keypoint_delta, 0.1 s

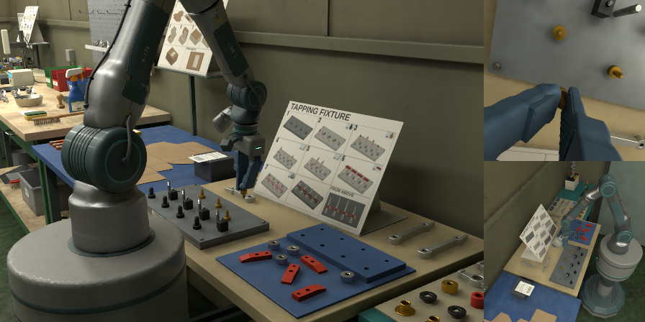R -8 468 1374, -6 99 9, -54 -11 83, 6. Base. Camera 560, -1 28 96, 100 3 0

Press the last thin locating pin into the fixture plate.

R459496540496500507501501499 B500500500
